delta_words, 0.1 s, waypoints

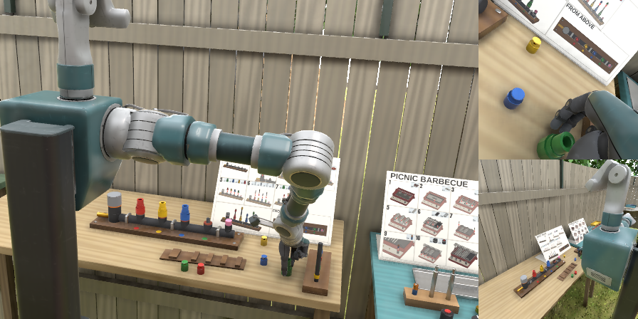R 177 721 1250, 0 100 0, 31 0 95, 42, tips 15 18 124, 23 75 126, 6 75 126, -10 40 66, -21 39 59. Base. Camera 745, 2 30 95, 100 -5 0

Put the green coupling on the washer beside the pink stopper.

R right 1 cw 1 close 1t500500501i500500500m500500500r500500500l500500500 B500500500
